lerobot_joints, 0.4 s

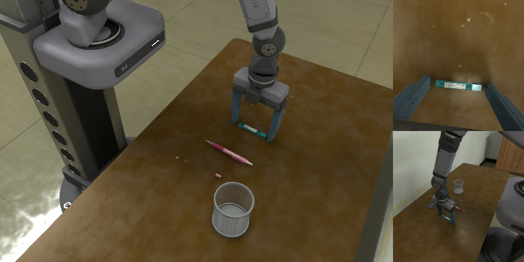R joints -23 46 110 0 23 -62, 421 154 471, 0 1 -100, 99 -10 0, 104. Torso joints 514. Camera 611 -457 1145, -35 57 -74, 85 53 0
{"j1.pos": -23.0, "j2.pos": 46.3, "j3.pos": 110.4, "j4.pos": 0.4, "j5.pos": 22.9, "j6.pos": -61.6, "grip.pos": 81, "t1.pos": 514.3}

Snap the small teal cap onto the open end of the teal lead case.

{"j1.pos": -23.0, "j2.pos": 46.6, "j3.pos": 110.5, "j4.pos": 0.5, "j5.pos": 22.3, "j6.pos": -64.7, "grip.pos": 81, "t1.pos": 514.3}
